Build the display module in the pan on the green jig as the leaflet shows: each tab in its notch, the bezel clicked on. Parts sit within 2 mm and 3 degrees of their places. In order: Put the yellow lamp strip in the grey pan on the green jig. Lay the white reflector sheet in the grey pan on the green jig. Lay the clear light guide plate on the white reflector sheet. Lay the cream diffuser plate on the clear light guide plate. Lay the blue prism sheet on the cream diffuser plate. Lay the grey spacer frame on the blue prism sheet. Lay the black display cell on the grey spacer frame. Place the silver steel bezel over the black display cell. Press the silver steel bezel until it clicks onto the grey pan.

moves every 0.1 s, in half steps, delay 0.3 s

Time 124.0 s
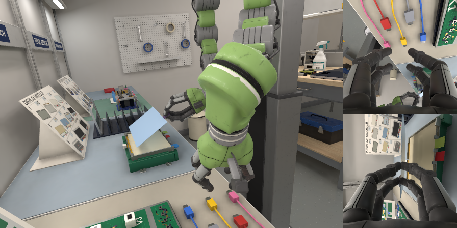C518 R489558427406532509533593517000t518498645i518507646m482505646r482495646e547524498 L519571343499589545400499498031t518523646i518477646m482477646r482522646e551506384

hold
hold
R497510504496500500500
R494520505491502500500
R495522504
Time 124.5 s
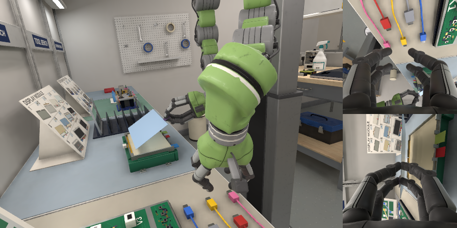C518 R489559426405531508532593516000t518498645i518507646m482505646r482495646e547524498 L519571343499589545400499498031t518523646i518477646m482477646r482522646e551506384

R500518504
R501510506
R499504507
R502506504503500501500
R504512500506500504500
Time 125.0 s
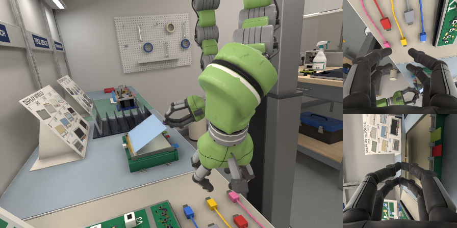C518 R488563426405532507532594512000t518498645i518507646m482505646r482495646e547525498 L519571343499589545400499498031t518523646i518477646m482477646r482522646e551506384

R506518499
R510524502500500500500
R512530503496502497500
R515538504496502497500
R512542503
